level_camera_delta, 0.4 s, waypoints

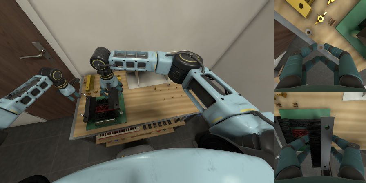R -137 432 298, -1 100 -1, 98 1 20, 50, tips 18 -33 131, 19 33 131, -19 33 131, -19 -33 131. L -425 543 333, 0 100 0, 78 0 -62, 11, tips 19 15 131, 19 -13 131, -19 -6 128, -19 6 128. Base. Head -11 54. Camera 608, 0 81 58, 100 0 0

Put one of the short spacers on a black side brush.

R508505503500500499485t500513498i500479495m500479495r500521495 L500500500500500500489t500491497i500515494m500505498r500494497 B500500500
